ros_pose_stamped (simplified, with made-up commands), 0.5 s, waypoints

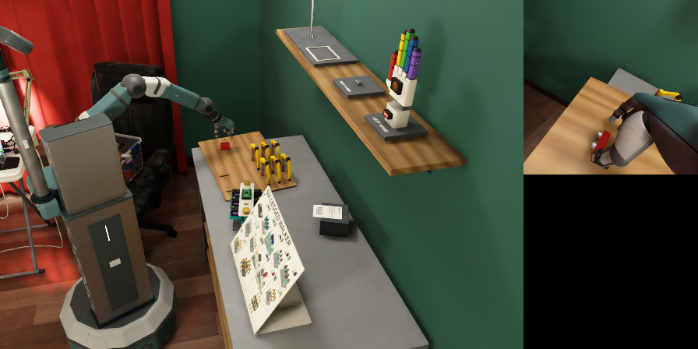R 70 -705 89, 30 0 -95, -42 -90 -13, 38, tips 15 11 125, 15 83 125, 7 44 75. Base. Camera -1655 282 1258, 67 -47 -58, -57 -82 0
pose: {position: {x: 0.0700, y: -0.7050, z: 0.0893}, orientation: {x: -0.963, y: 0.222, z: -0.147, w: 0.032}}
gripper: {position: 0.0377}
thumb: {thumb_x: 0.0152, thumb_y: 0.0107, thumb_z: 0.1246}
index: {index_x: 0.0153, index_y: 0.0833, index_z: 0.1254}
middle: {middle_x: 0.0066, middle_y: 0.0436, middle_z: 0.0745}
base: {forward: 0.0000, left: 0.0000, turn_left: 0.000}

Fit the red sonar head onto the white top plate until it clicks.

pose: {position: {x: 0.0613, y: -0.7031, z: 0.0393}, orientation: {x: -0.958, y: 0.241, z: -0.152, w: 0.034}}
gripper: {position: 0.0379}
thumb: {thumb_x: 0.0152, thumb_y: 0.0106, thumb_z: 0.1246}
index: {index_x: 0.0152, index_y: 0.0832, index_z: 0.1255}
middle: {middle_x: 0.0066, middle_y: 0.0436, middle_z: 0.0741}
base: {forward: 0.0002, left: 0.0000, turn_left: 0.000}
